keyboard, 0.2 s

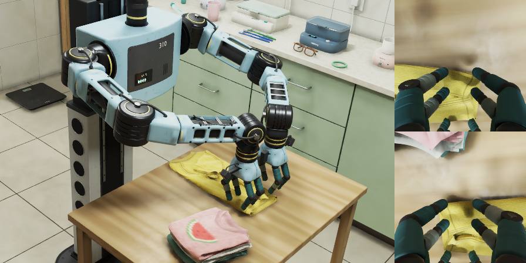R 184 926 1283, 0 100 0, -70 0 71, 36, tips 18 -26 131, 19 26 131, -19 26 131, -19 -26 131. L 268 925 1364, 0 100 1, 70 1 -71, 35, tips 19 26 131, 19 -26 131, -19 -26 131, -19 25 131. Base. Camera 1766, 3 49 87, 100 -7 0

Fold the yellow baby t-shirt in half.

R> f5 L> a1 f6
